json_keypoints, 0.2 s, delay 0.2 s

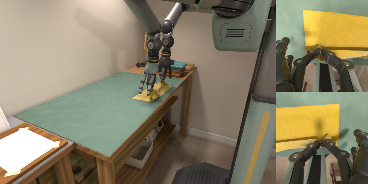R 415 -113 887, 8 0 -100, 0 -100 0, 0, tips 0 -12 147, 23 77 145, 0 5 148, -23 78 145. L 416 73 886, 8 -1 -100, 0 -100 1, 0, tips 0 6 145, 23 -78 145, 0 -8 149, -23 -77 145. Base. Camera 42 884 1207, 46 -81 -36, -87 -49 -1
{"right": {"points": [405.3, -114.0, 1006.7, 414.8, -103.5, 887.1, 414.8, -123.5, 887.0], "thumb": [0.0, -11.7, 146.5], "index": [23.0, 77.0, 145.2], "middle": [0.0, 5.2, 148.5], "ring": [-23.0, 77.5, 144.8]}, "left": {"points": [406.9, 73.7, 1005.6, 416.2, 63.0, 886.0, 416.1, 83.0, 885.9], "thumb": [0.0, 6.1, 144.6], "index": [23.0, -77.9, 144.8], "middle": [0.0, -8.4, 149.5], "ring": [-23.0, -77.4, 145.1]}, "base": [0.0, 0.0, 0.000]}

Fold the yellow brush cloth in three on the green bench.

{"right": {"points": [428.6, -115.4, 998.7, 432.7, -105.2, 878.8, 432.7, -125.2, 878.8], "thumb": [0.0, 2.5, 140.4], "index": [23.0, 77.1, 145.1], "middle": [0.0, -13.5, 138.8], "ring": [-23.0, 77.6, 144.7]}, "left": {"points": [429.8, 73.7, 998.2, 433.9, 64.2, 878.2, 433.8, 84.2, 878.3], "thumb": [0.0, -2.7, 141.0], "index": [23.0, -77.5, 145.0], "middle": [0.0, 11.7, 139.3], "ring": [-23.0, -77.7, 145.0]}, "base": [0.1, 0.0, 0.000]}
